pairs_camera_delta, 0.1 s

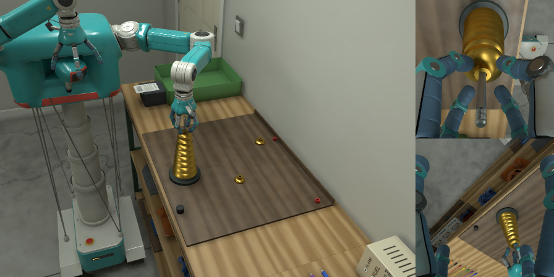R -421 -242 1217, -4 80 60, 94 -17 29, 126, tips 0 -73 123, 72 0 123, 0 72 123, -72 0 123. L -84 -38 1331, -3 80 59, -41 53 -74, 36, tips 0 25 123, 24 0 123, 0 -24 123, -24 0 123. Base. Camera 998, 3 -80 -60

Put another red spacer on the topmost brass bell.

R: position x=+0 y=+0 z=+0 rotation rx=-0.1 ry=+0.0 rz=+0.0 thumb thumb_x=+0 thumb_y=+0 thumb_z=+0 middle middle_x=+0 middle_y=+0 middle_z=+0 | L: position x=+2 y=-29 z=-21 thumb thumb_x=+0 thumb_y=+0 thumb_z=+0 index index_x=+0 index_y=+0 index_z=+0 middle middle_x=+0 middle_y=+0 middle_z=+0 ring ring_x=+0 ring_y=+0 ring_z=+1 | base forward=+0 left=+0 turn_left=+0.0
